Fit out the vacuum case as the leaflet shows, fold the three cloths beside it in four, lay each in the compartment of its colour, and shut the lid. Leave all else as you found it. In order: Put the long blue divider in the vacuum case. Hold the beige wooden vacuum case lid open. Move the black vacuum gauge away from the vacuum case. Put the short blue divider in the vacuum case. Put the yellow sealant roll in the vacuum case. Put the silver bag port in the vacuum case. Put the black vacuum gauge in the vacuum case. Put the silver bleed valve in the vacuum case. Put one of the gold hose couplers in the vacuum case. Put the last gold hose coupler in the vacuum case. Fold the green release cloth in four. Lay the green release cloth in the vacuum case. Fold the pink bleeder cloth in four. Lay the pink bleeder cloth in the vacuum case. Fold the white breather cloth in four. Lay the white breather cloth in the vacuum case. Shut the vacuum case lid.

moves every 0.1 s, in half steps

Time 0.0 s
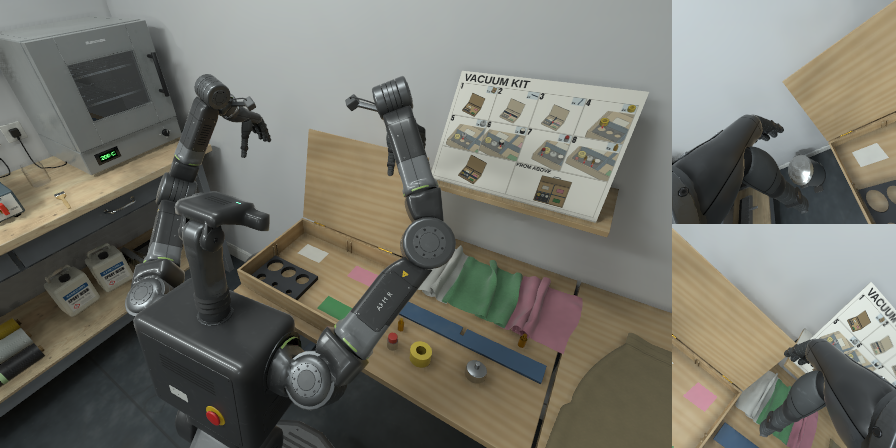C537 R533612465500600500547500588096t515488623i521606624m504606625r487607622l472604602e535616386 L430620515499600500453499412096t515512623i521394624m504394625r487393622l472396602e377634475

R500498496 L500498498
R520494484504504500500
R550488466510510500500
R574484452514516500500
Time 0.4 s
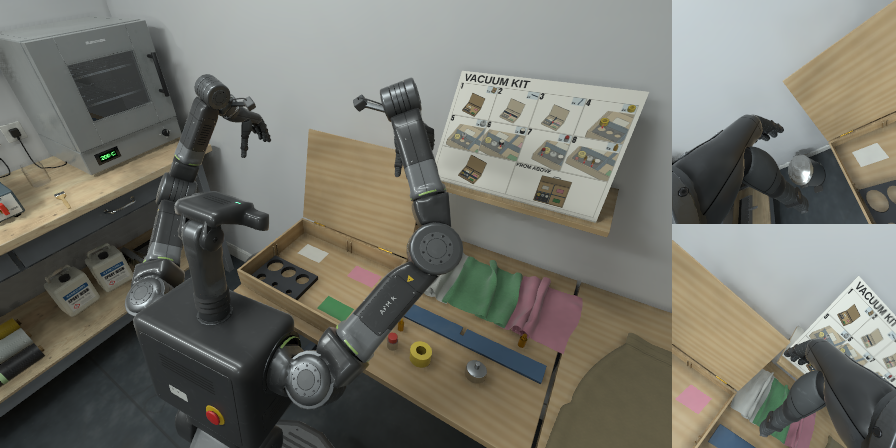C537 R539611461500600504552496586096t515488623i521606624m504606625r487607622l472604602e538617382 L430620515499600499453499412096t515512623i521394624m504394625r487393622l472396602e377634475

R580482446514518500500
R580482446514518500500
R578484448514518500500
R574486450514516500500 L498498498
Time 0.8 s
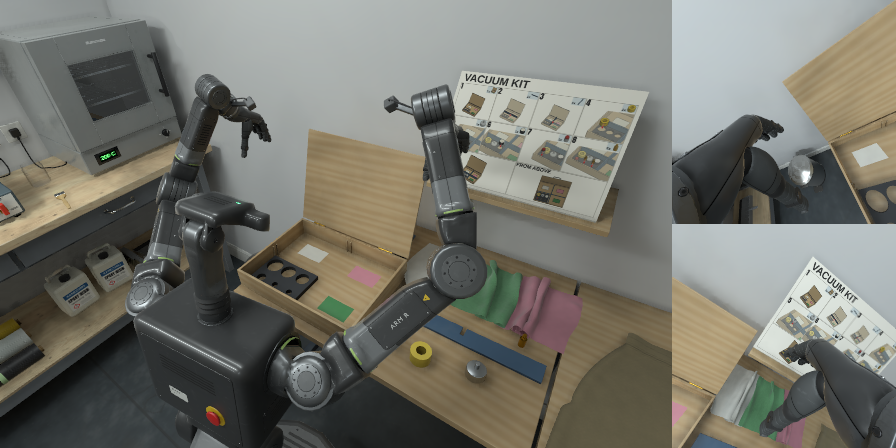C537 R556608450502599514562488577096t515488623i521606624m504606625r487607622l472604602e545620372 L430620515499600500453499412096t515512623i521394624m504394625r487393622l472396602e377634475

R576484450514516500500
R576482448514516500500
R576482448516518500500
R576484454516518498500
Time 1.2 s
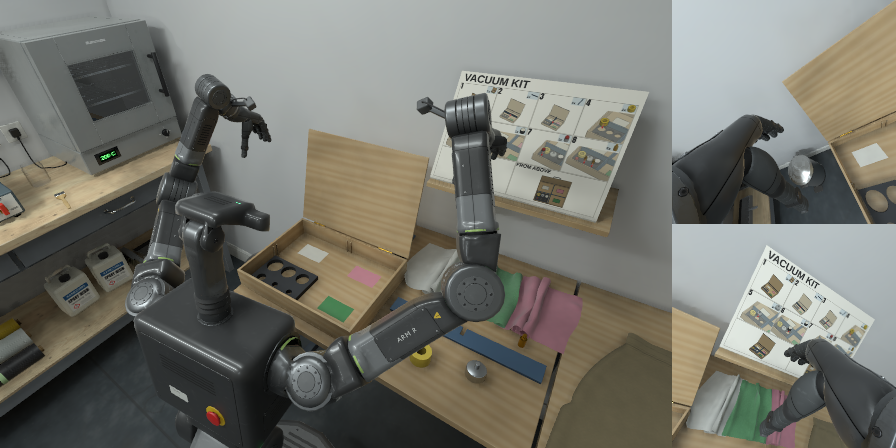C537 R572604440504597525571480567096t515488623i521606624m504606625r487607622l472604602e550623362 L430620515499600500453499412096t515512623i521394624m504394625r487393622l472396602e377634475

R578488464514516496500
R578490470512516494500
R578490472514516494500
R578488472514516494500
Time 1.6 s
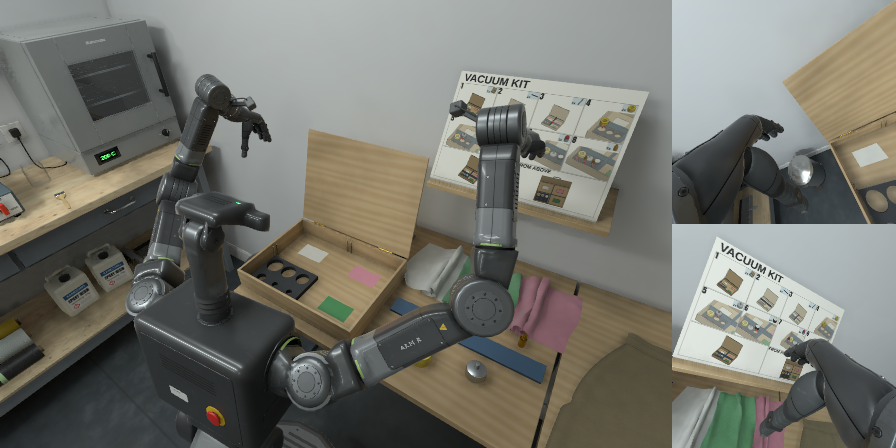C537 R589602434510594534577471557096t515488623i521606624m504606625r487607622l472604602e553626357 L430620515499600500453499412096t515512623i521394624m504394625r487393622l472396602e377634475

R580488470514516494500
R578488472514516492500
R580488472514516492500
R580490474514516494500
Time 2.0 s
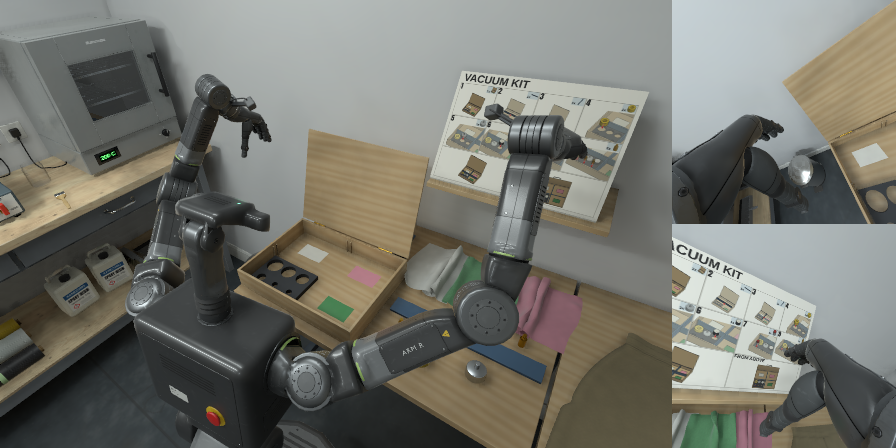C537 R607600428519589541582463544096t515488623i521606624m504606625r487607622l472604602e554627354 L430620515499600500453499412096t515512623i521394624m504394625r487393622l472396602e377634475

R578490474514514494500
R558492480510512494500
hold
R502496498502502498500
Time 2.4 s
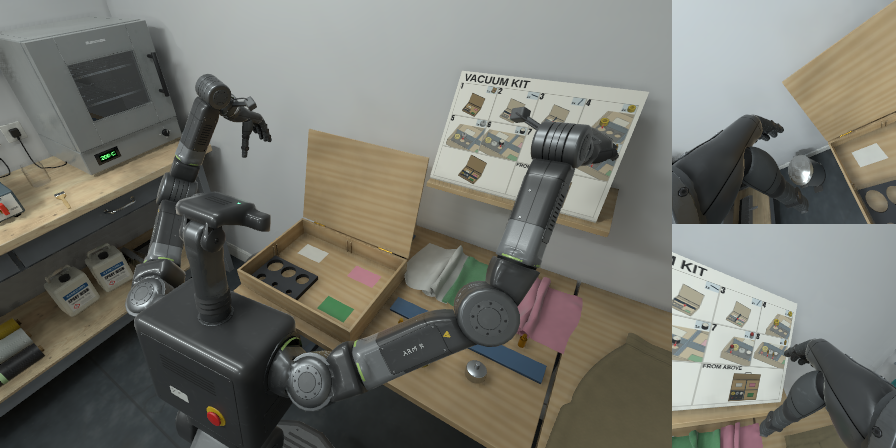C537 R617599425524586544583458537096t515488623i521606624m504606625r487607622l472604602e554628354 L430620515499600500453499412096t515512623i521394624m504394625r487393622l472396602e377634475

hold
hold
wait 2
R494494498
R492494498
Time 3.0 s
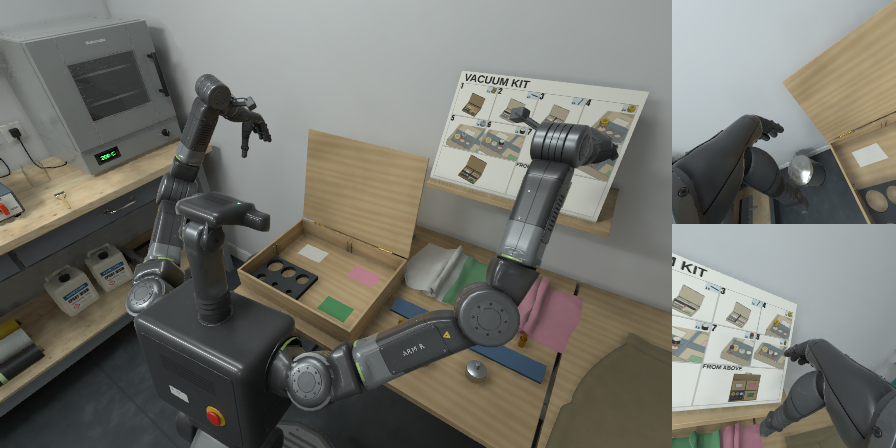C537 R617599425524586545583458536096t515488623i521606624m504606625r487607622l472604602e554628354 L430620515499600500453499412096t515512623i521394624m504394625r487393622l472396602e377634475

hold
hold
hold
B498498499
B490493495
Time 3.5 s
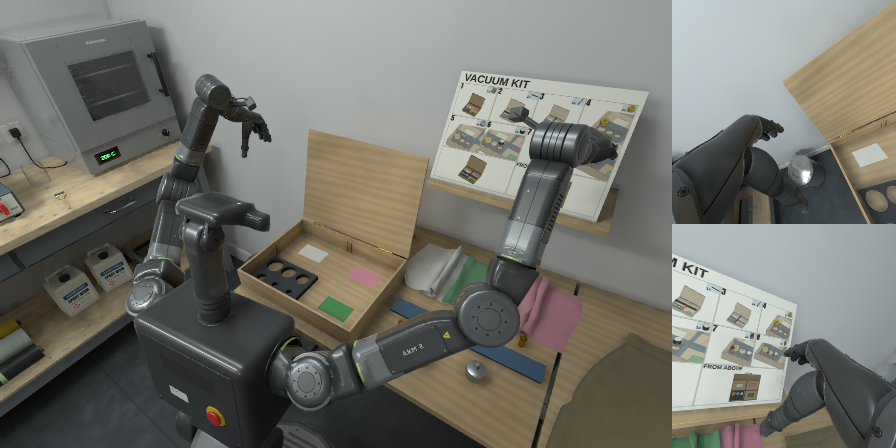C537 R617599425524586545583458536096t515488623i521606624m504606625r487607622l472604602e554628353 L430620515499600499453499412096t515512623i521394624m504394625r487393622l472396602e377634474

B479485489
R498494486 B467477483
B459471480
B453466477
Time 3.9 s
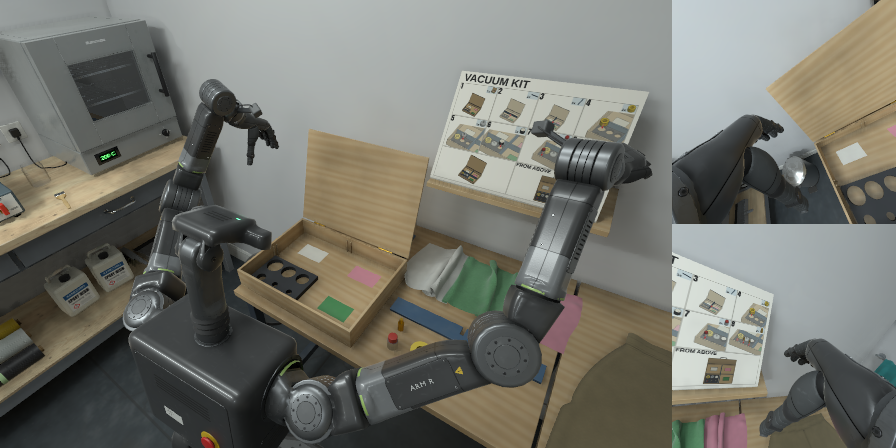C537 R621599401526586543585458533096t515488623i521606624m504606625r487607622l472604602e556628331 L439620498499600500449499414096t515512623i521394624m504394625r487393622l472396602e384634461

B452465476
B453467476
B458471479
B466476482
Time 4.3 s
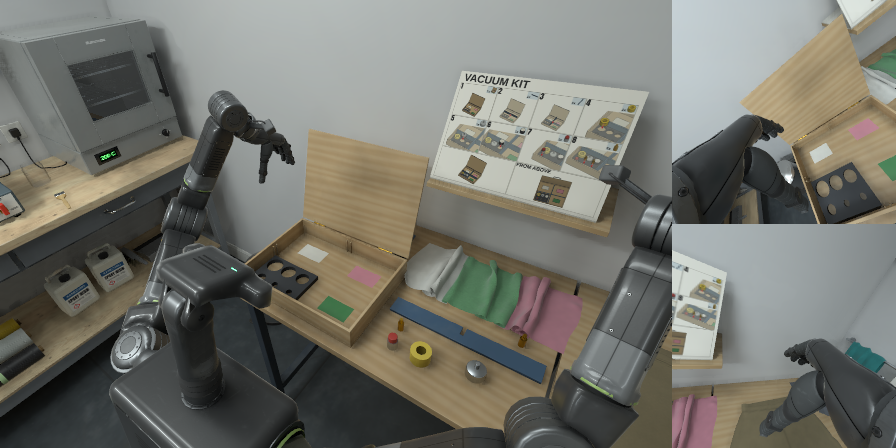C537 R628599361529586542587458526096t515488623i521606624m504606625r487607622l472604602e556628298 L453620471499600500443499418096t515512623i521394624m504394625r487393622l472396602e394634439

B475482487
B487491493
hold
hold
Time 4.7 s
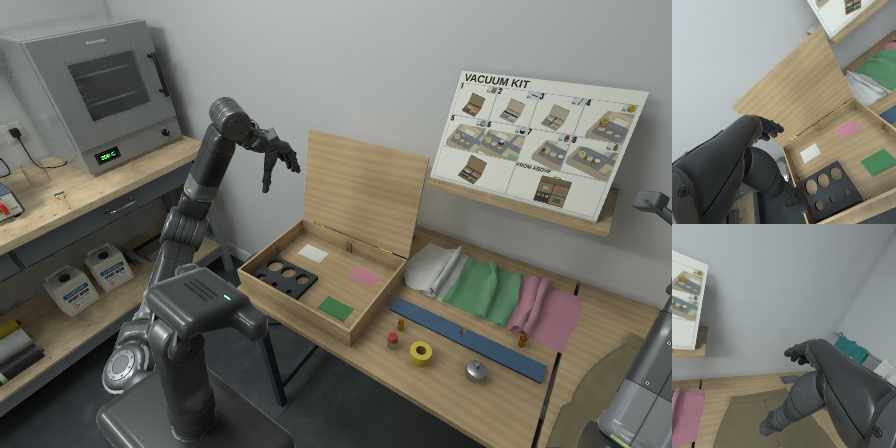C537 R628599347530586541587458524096t515488623i521606624m504606625r487607622l472604602e556628287 L456620462499600500441500419096t515512623i521394624m504394625r487393622l472396602e397634431

hold
hold
hold
hold
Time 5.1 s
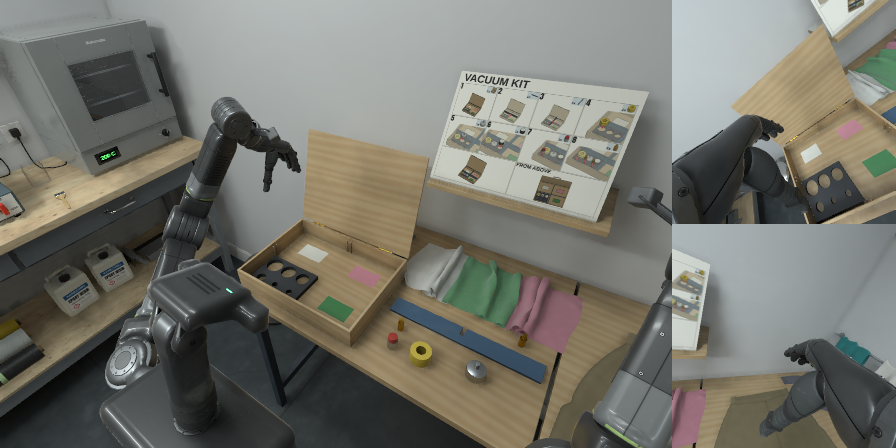C537 R628599349530586541587458524096t515488623i521606624m504606625r487607622l472604602e556628287 L456620464499600500441499419096t515512623i521394624m504394625r487393622l472396602e397634431

hold
hold
hold
hold
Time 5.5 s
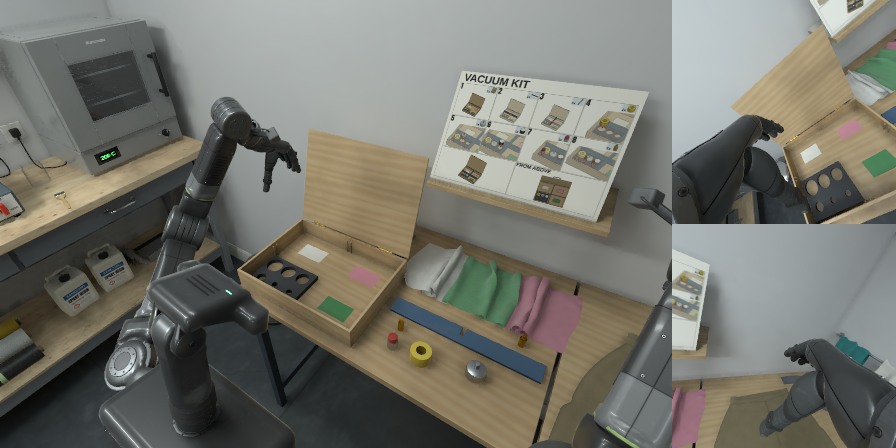C537 R628599349530586541587458524096t515488623i521606624m504606625r487607622l472604602e556628287 L456620464499600500441499419096t515512623i521394624m504394625r487393622l472396602e397634431

R486524520502496504500
R474550544504490510500
R470568556504488512500
R470566556506488512500
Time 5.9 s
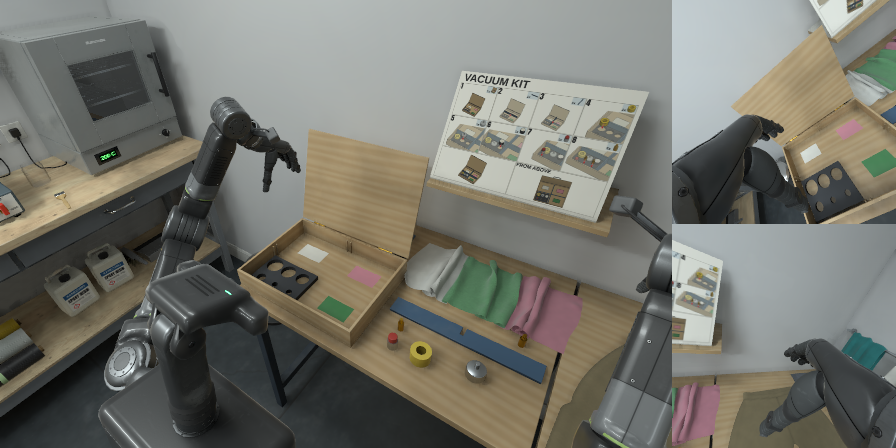C537 R624608356523587544588462528096t515488623i521606624m504606625r487607622l472604602e558633286 L456620463499600500441499419096t515512623i521394624m504394625r487393622l472396602e397634431

R468564554506488512500
R466564554506486514500
R468566552504486514500
R468566554504488512500
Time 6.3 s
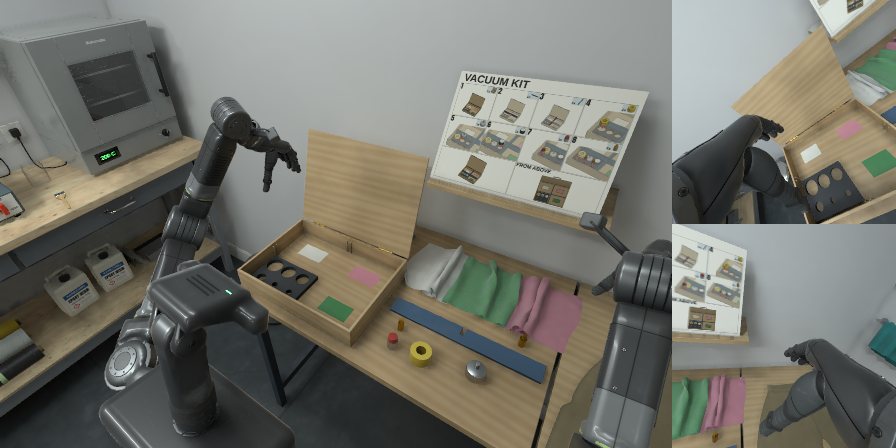C537 R618622368511587549588469535096t515488623i521606624m504606625r487607622l472604602e561641285 L456620463499600500441499419096t515512623i521394624m504394625r487393622l472396602e397634431

R470566556504488512500
R470566556506488512500
R470566554506488512500
R472564554506488512500
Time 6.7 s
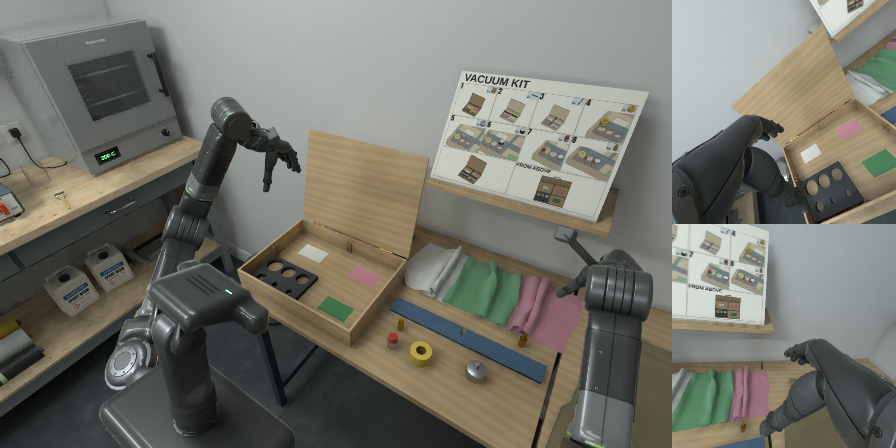C537 R612637380499585552588475541096t515488623i521606624m504606625r487607622l472604602e562648286 L456620464499600500441499419096t515512623i521394624m504394625r487393622l472396602e397634431

R480564558504488512500
R490564562504490512500
R496566564504490514500
R498564562504490512500
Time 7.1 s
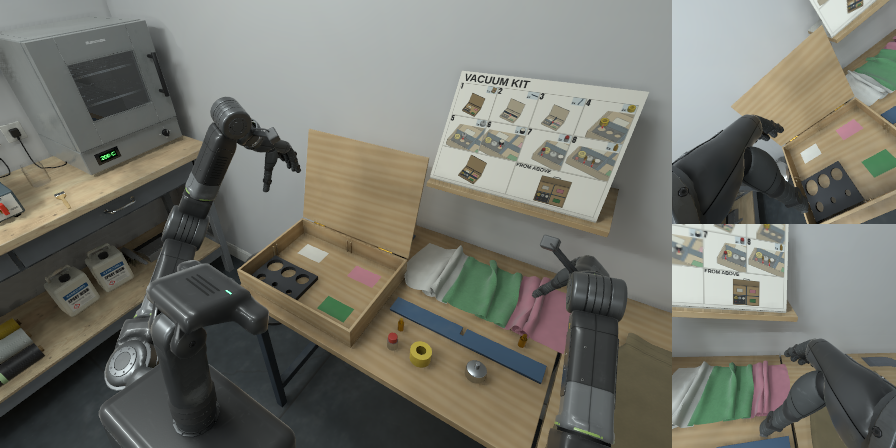C537 R610649392489583554586481547096t515488623i521606624m504606625r487607622l472604602e563653292 L456620463499600500441499419096t515512623i521394624m504394625r487393622l472396602e397634431

R498562562502490512500
R496562564502490512500
R496562562504490512500
R498562562504490512500
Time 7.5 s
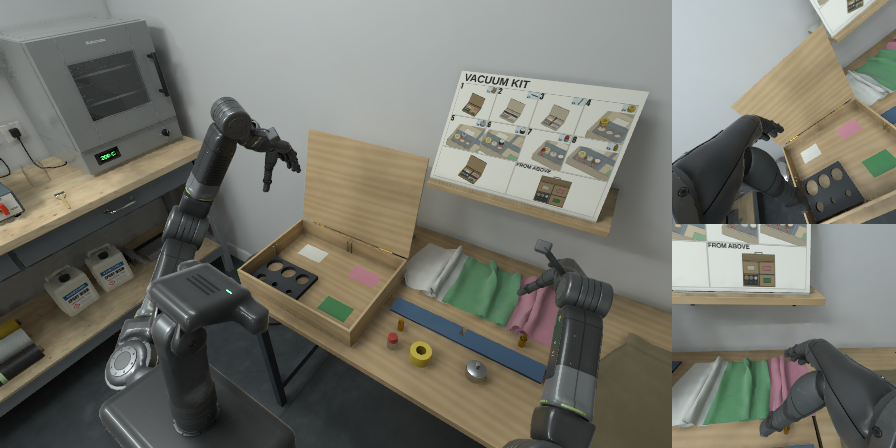C537 R609665407475580554583489554096t515488623i521606624m504606625r487607622l472604602e562658303 L456620464499600500441499419096t515512623i521394624m504394625r487393622l472396602e397634431

R498562564504492512500
R498560564504492512500
R498554556504492510500
R498546548502492508500
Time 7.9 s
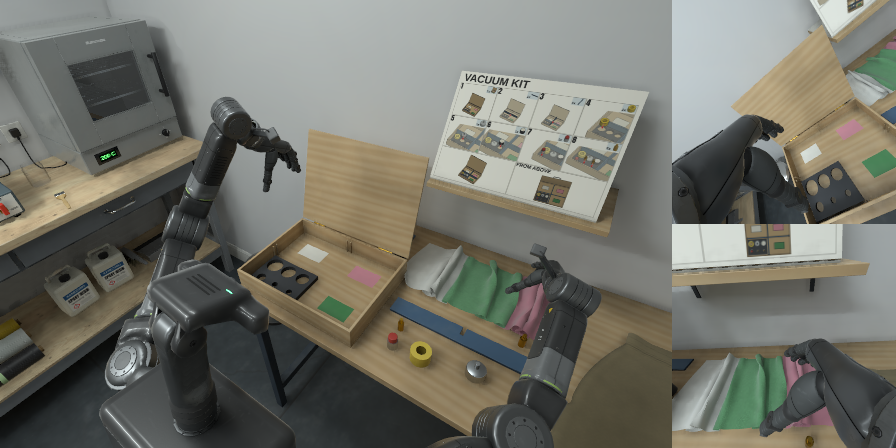C537 R609678420465576554580495559096t515488623i521606624m504606625r487607622l472604602e558662319 L456620464499600500441499419096t515512623i521394624m504394625r487393622l472396602e397634431

R498538540502494506500
R496522524
hold
R498498496500502500500
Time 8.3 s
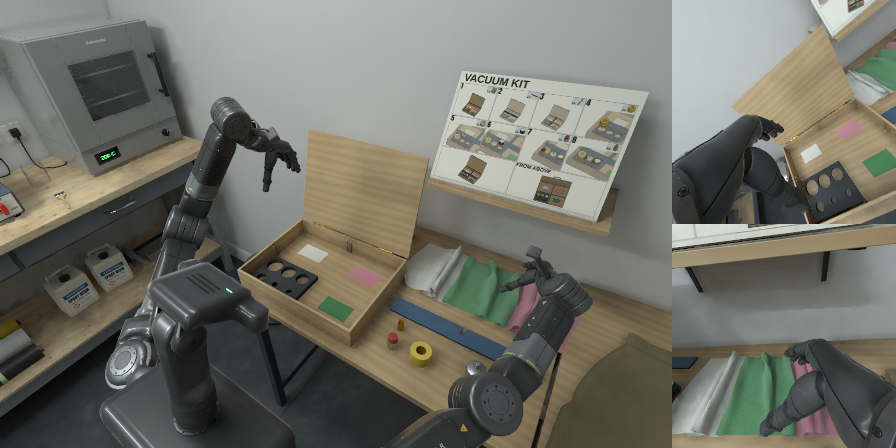C537 R609683426461575554579497562096t515488623i521606624m504606625r487607622l472604602e553661331 L456620464499600500441499419096t515512623i521394624m504394625r487393622l472396602e397634431

hold
hold
hold
Ri501500500r500489501l500498501
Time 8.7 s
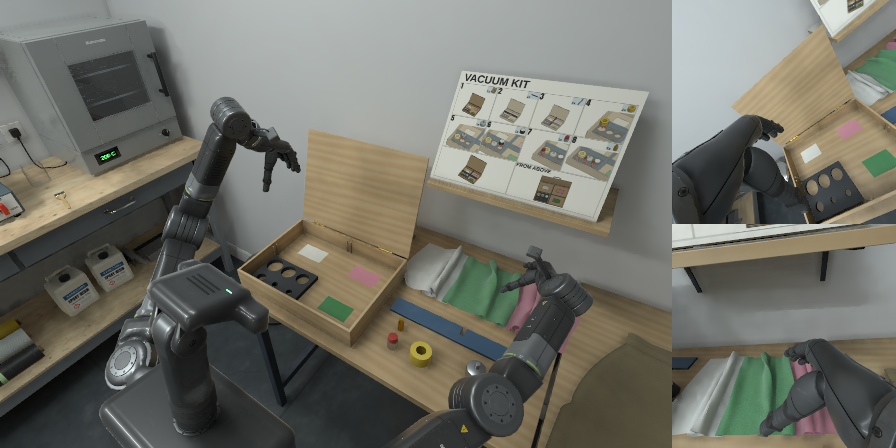C537 R609684426461574554579497561096t515488623i521606624m504606625r487607622l472604602e553661331 L456620464499600500441499419096t515512623i521394624m504394625r487393622l472396602e397634431

Ri502500500m501500500r500458494l502476507
Rm502500500r502436467l506446496
Ri502500500m502500500r503448447l507438468
Rr502475453l504461454
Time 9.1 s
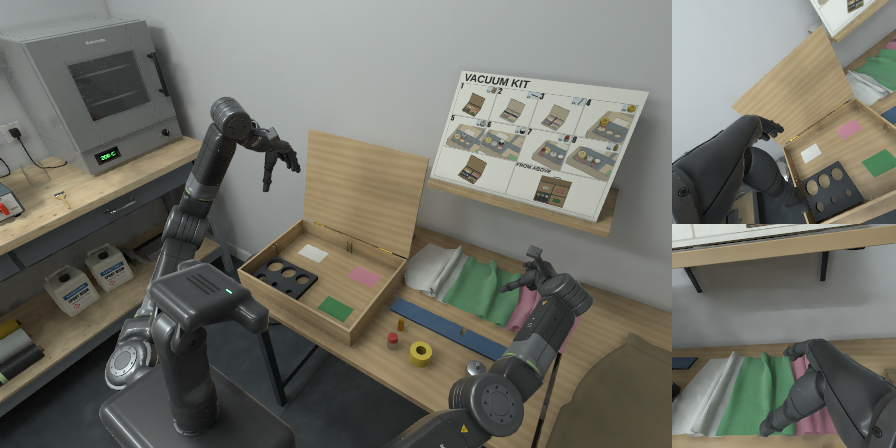C537 R609683426461574554579497561096t515488623i523605624m506606625r490540581l478542588e553661331 L456620464499600500441499419096t515512623i521394624m504394625r487393622l472396602e397634431

Rr501496475l502487465
Rr500500493l501500485
Ri500498501r500500497l501500493
R486502490496498494500t500506501i500491501m500494500
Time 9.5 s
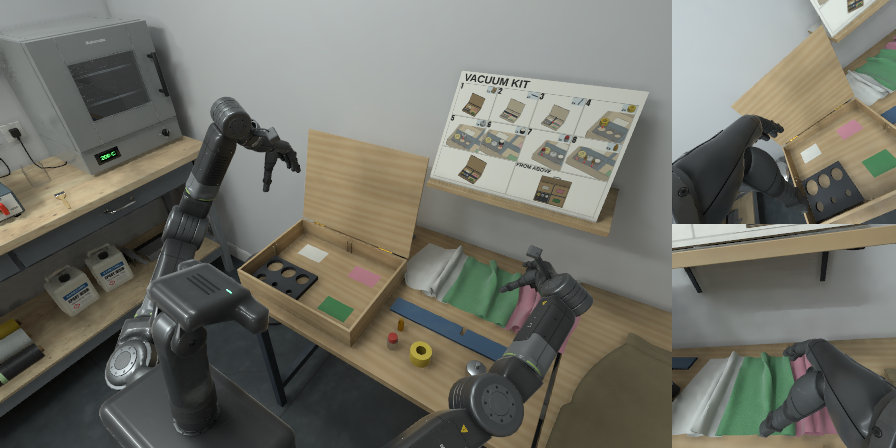C537 R609683426461575554579497561096t515488623i524605625m506606625r490540567l479539561e553661331 L456620464499600500441499419096t515512623i521394624m504394625r487393622l472396602e397634431

R472510482488494488500t500511501i500486501m500488500
R460520474480490482500t500511501i500488500m500488500
R452522472478488478500t500506500i500497499m500495500
R450526472476488476500t500505500i500499500m500495500
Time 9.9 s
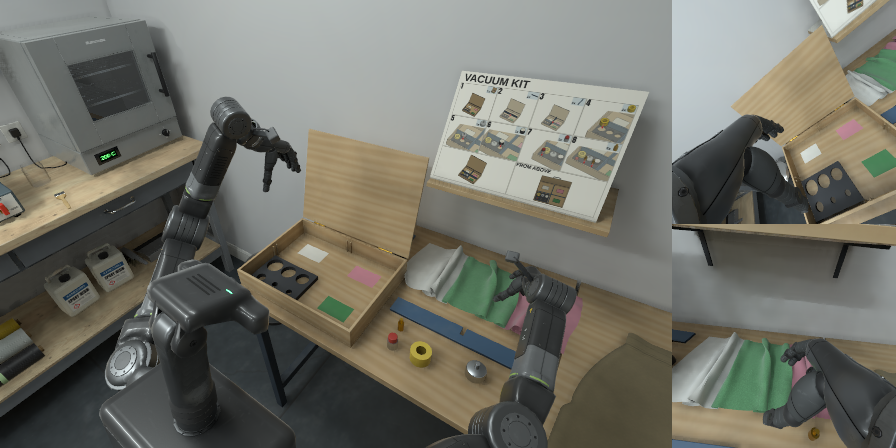C537 R601689420469586540574495567079t515499624i524592625m506595625r490540566l479539559e558664319 L456620463499600500441499419096t515512623i521394624m504394625r487393622l472396602e397634431

R448524472476488476500t500507501i500497500
R448522474476488478500t500502500i500499500m500499500
R450524472476488478500t500501500m500499500
R452524472476488478500i500501500
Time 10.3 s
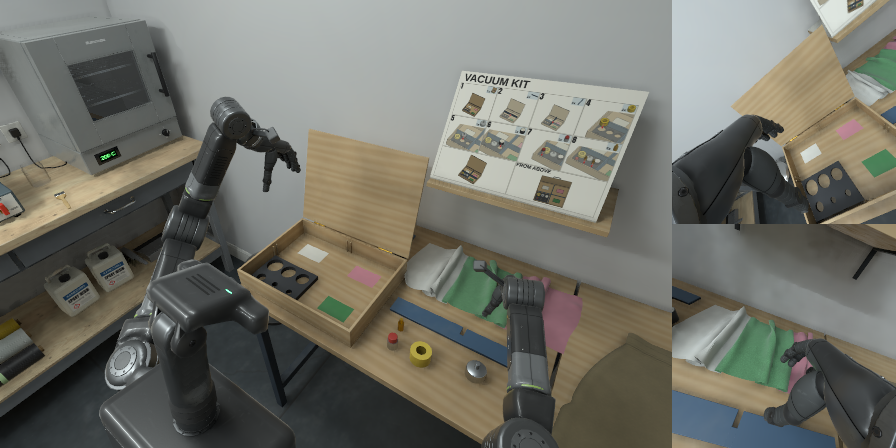C537 R591695415482596522567496574073t515503624i524591625m506592625r490540566l479539559e561664311 L456620464499600500441499419096t515512623i521394624m504394625r487393622l472396602e397634431

R450526472476488476500
R450526472474488476500e502486490
R448526472474488478500
R456522474478490480500
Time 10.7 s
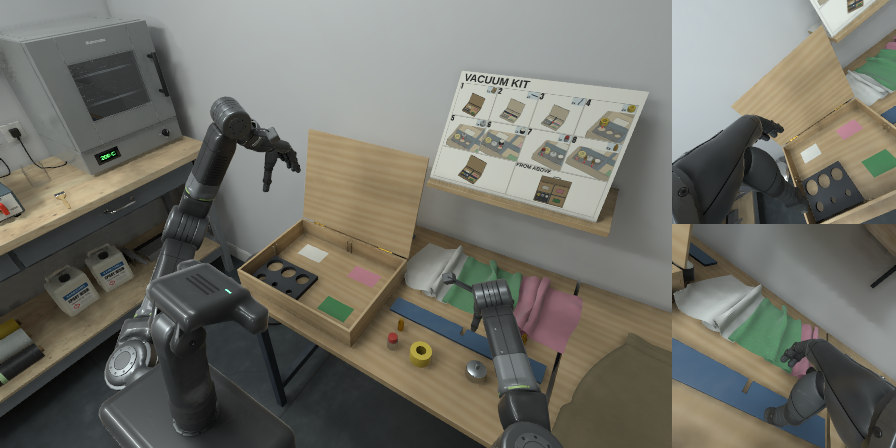C537 R582701408497600504561499580073t515503624i524591625m506591625r490540566l479539559e562661308 L456620464499600500441499419096t515512623i521394624m504394625r487393622l472396602e397634431

R472514484488494488500
hold
hold
hold
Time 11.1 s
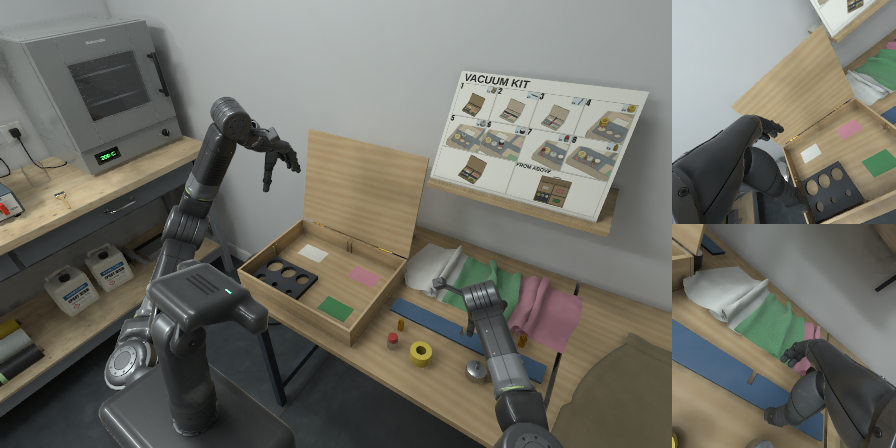C537 R580702407501600500559499580073t515503624i524591625m506591625r490540566l479539559e562661308 L456620464499600500441499419096t515512623i521394624m504394625r487393622l472396602e397634431

hold
hold
hold
R500498498
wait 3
R498518498i500499500
R496538500t500506500i500496500m500497500r500501499
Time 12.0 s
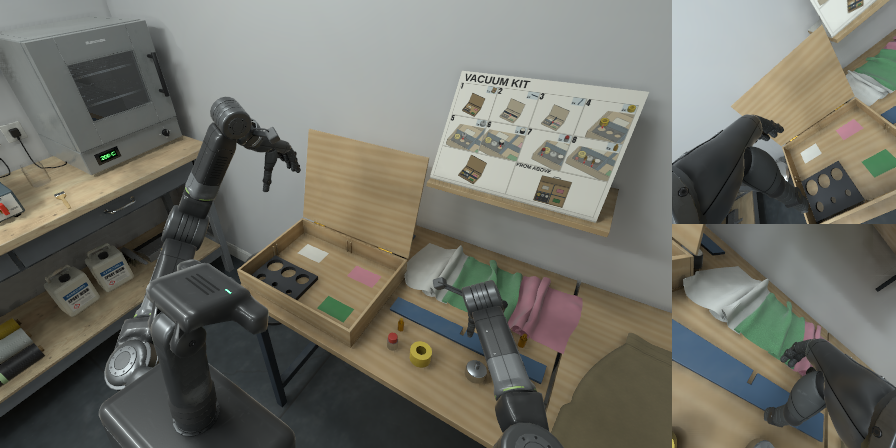C537 R580703407500600501559499580073t515503624i524591625m506591625r490540566l479539559e562662307 L456620464499600500441499419096t515512623i521394624m504394625r487393622l472396602e397634431

R496550500t500502500i500498500m500498500r500501500
R496550500502500498500t500506500i500497500m500497500
R496548498t500499500i500501500m500499500
R496546498
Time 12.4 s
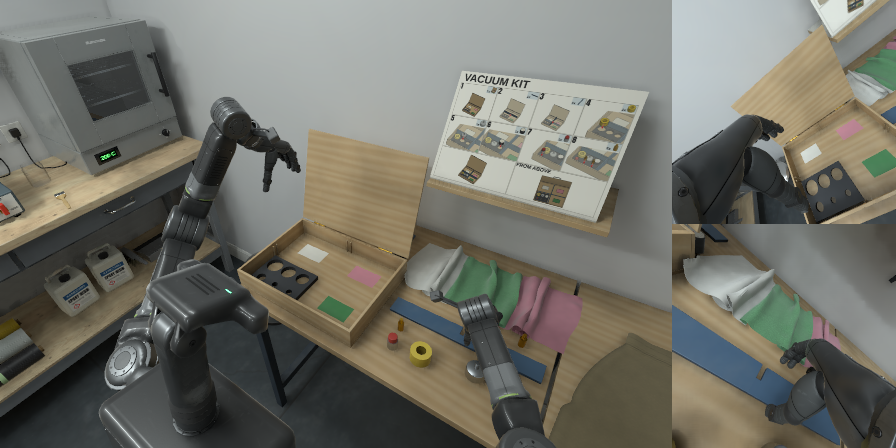C537 R580713407501600501559499580066t515507624i524588625m506589625r490541566l479539559e562666307 L456620464499600500441499419096t515512623i521394624m504394625r487393622l472396602e397634431

R498526500i500501500
hold
hold
R498498498
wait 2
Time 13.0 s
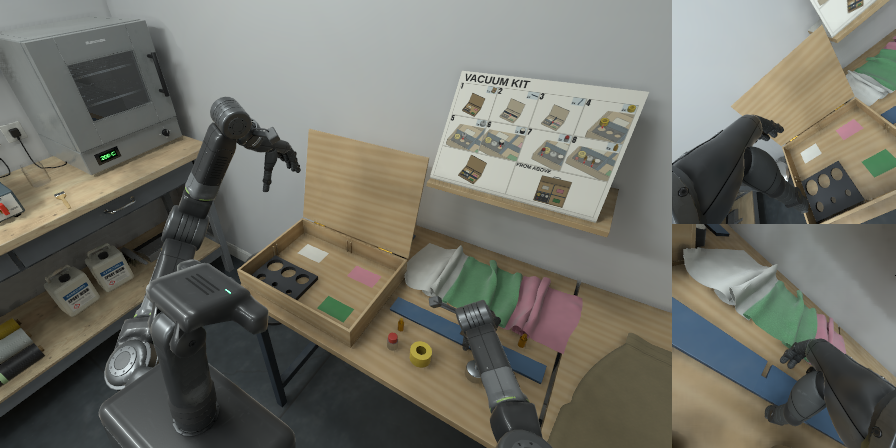C537 R579718407501600501559498580068t515506624i524589625m506589625r490541566l479539559e562668307 L456620464499600500441499419096t515512623i521394624m504394625r487393622l472396602e397634431

hold
R498500498
R498502498
R500504498
R500506500
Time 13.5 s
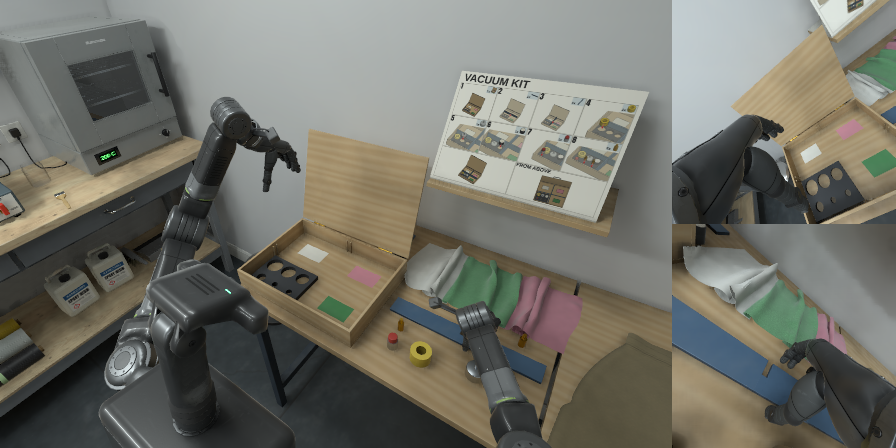C537 R580719407501600501559498580068t515506624i524589625m506589625r490541566l479539559e562668307 L456620464499600500441499419096t515512623i521394624m504394625r487393622l472396602e397634431

R500506500
R498504498
R498504498
R498504498
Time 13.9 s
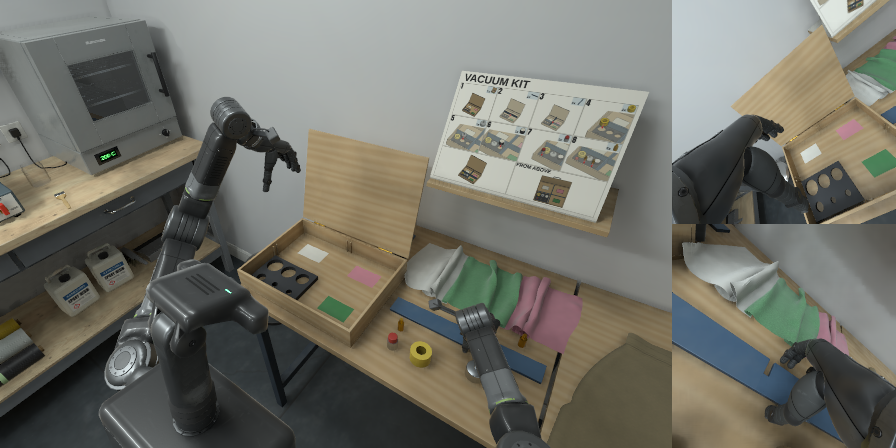C537 R580721407501600501559498580068t515506624i524589625m506589625r490541566l479539559e562669307 L456620464499600500441499419096t515512623i521394624m504394625r487393622l472396602e397634431

R498504500
R498504500
R498506500
R498506498
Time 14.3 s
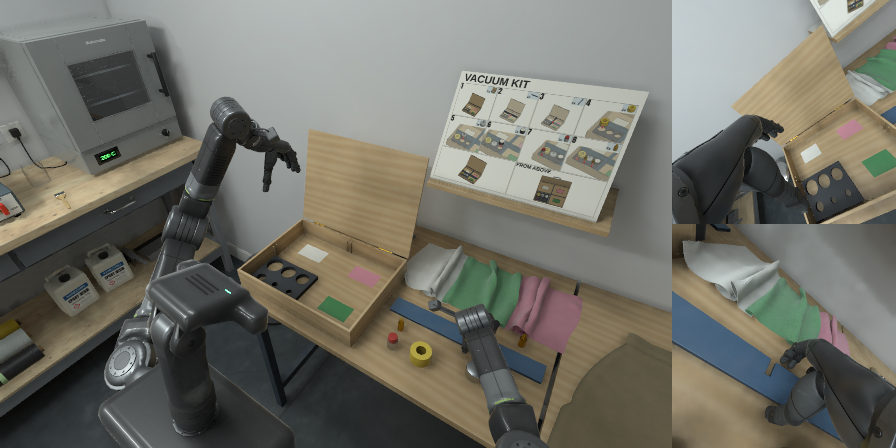C537 R579721408501600501559498580068t515505624i524589625m506589625r490541566l479539559e561670307 L456620464499600500441499419096t515512623i521394624m504394625r487393622l472396602e397634431

R498498498
R500498498
Rt500499500
hold
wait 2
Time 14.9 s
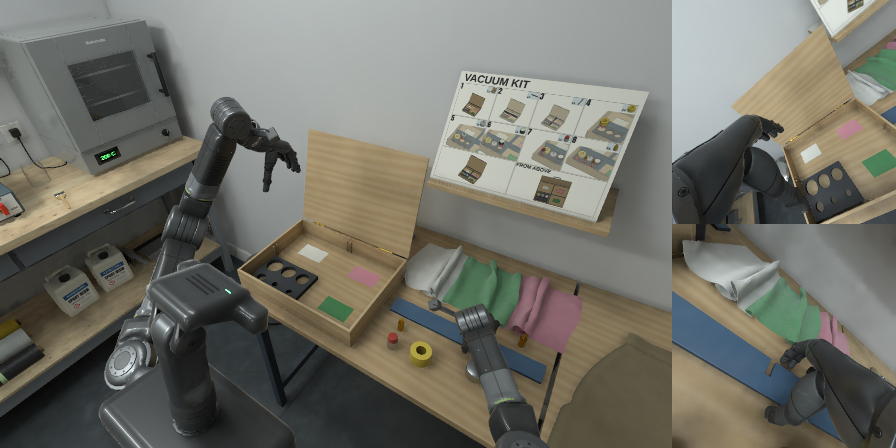C537 R580721408501600501559499580068t515505624i524589625m506588625r490541566l479539559e561670307 L456620464499600500441499419096t515512623i521394624m504394625r487393622l472396602e397634431

hold
R500500498
R500502498
hold
R498504498
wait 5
Rm501500500
hold
hold
Rt500505500i500495500m500496500
